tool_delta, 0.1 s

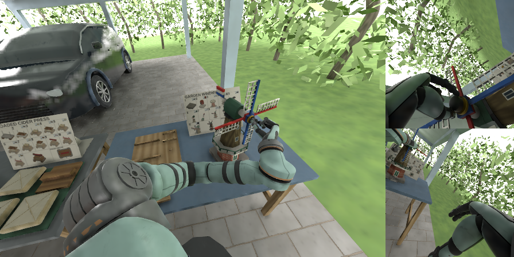R 500 426 -224, -8 91 40, 41 -34 85, 75, tips 13 -4 105, 18 83 105, 4 83 105. L 209 312 383, -39 1 92, -89 26 -38, 3, tips -1 -28 104, 26 -50 105, 6 -37 58. Base. Head 48 36. Camera 667, -6 65 76, 100 9 0

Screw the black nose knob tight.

R500500500500500500501t500500500i500499500m500500500 L500500501500500500506t500506500i499495499m500500500 B500500500 E499500
